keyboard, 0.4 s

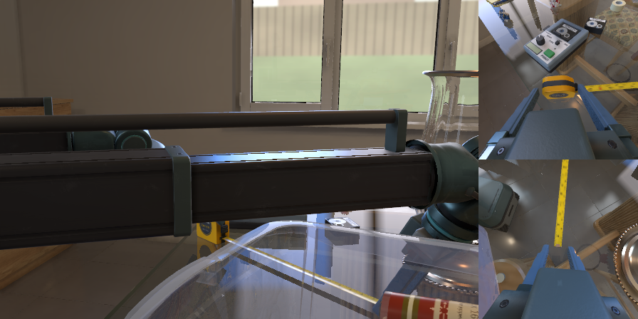R 217 315 595, -32 88 36, 75 0 66, 38. L -69 276 894, 50 72 48, 67 3 -74, 80. Camera 335, 0 18 98, 100 0 0

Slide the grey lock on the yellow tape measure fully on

R> r26 L> r26
